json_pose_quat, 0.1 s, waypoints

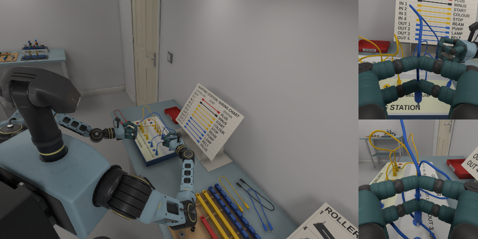R 623 -100 135, 60 80 -7, 80 -60 -1, 0, tips 19 -5 109, 19 6 109, -19 6 108, -19 -6 108. L 536 51 182, 76 -64 -8, -63 -77 9, 0, tips 19 5 109, 19 -6 109, -19 -6 108, -19 6 108. Base. Camera -163 -434 862, 77 27 -58, 39 -92 9
{"right": {"position": [0.623, -0.100, 0.135], "rotation": [0.308, -0.654, -0.326, -0.610], "gripper": 0.000, "thumb": [0.019, -0.005, 0.109], "index": [0.019, 0.006, 0.109], "middle": [-0.019, 0.006, 0.108], "ring": [-0.019, -0.006, 0.108]}, "left": {"position": [0.536, 0.051, 0.182], "rotation": [0.261, 0.701, -0.219, 0.627], "gripper": 0.000, "thumb": [0.019, 0.005, 0.109], "index": [0.019, -0.006, 0.109], "middle": [-0.019, -0.006, 0.108], "ring": [-0.019, 0.006, 0.108]}, "base": [0.000, 0.000, 0.000]}

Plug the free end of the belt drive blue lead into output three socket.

{"right": {"position": [0.634, -0.084, 0.134], "rotation": [0.305, -0.656, -0.326, -0.609], "gripper": 0.001, "thumb": [0.019, 0.009, 0.097], "index": [0.019, -0.012, 0.092], "middle": [-0.019, -0.010, 0.093], "ring": [-0.019, 0.010, 0.092]}, "left": {"position": [0.544, 0.047, 0.179], "rotation": [0.217, 0.695, -0.232, 0.645], "thumb": [0.019, -0.006, 0.100], "index": [0.019, 0.010, 0.095], "middle": [-0.019, 0.007, 0.096], "ring": [-0.019, -0.007, 0.096]}, "base": [0.000, 0.001, 0.000]}
